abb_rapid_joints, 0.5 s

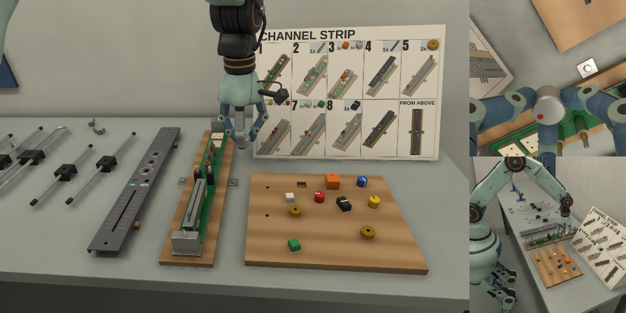R joints 1 34 96 0 43 -138, 515 -14 71, 0 -1 -100, -73 68 0, 21, tips 0 -19 146, 17 11 146, -14 8 145. Torso joints 280. Base. Camera -8 -226 404, 76 34 -56, 38 -92 -5
MoveAbsJ [1.3,33.6,95.6,-0.3,43.1,-137.9], vmax, fine, tool0;
g_MoveTo 20.6;
Set_thumb [0.0,-19.0,146.2];
Set_index [16.9,10.9,146.2];
Set_middle [-13.7,7.9,145.4];
Set_torso [280.0];
Set_base [0.0,0.0,0.0];

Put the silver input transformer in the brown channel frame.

MoveAbsJ [-5.3,40.0,83.2,-1.1,49.3,-130.9], vmax, fine, tool0;
g_MoveTo 6.2;
Set_thumb [0.0,5.3,132.7];
Set_index [-12.8,-8.1,124.3];
Set_middle [12.7,-7.5,126.0];
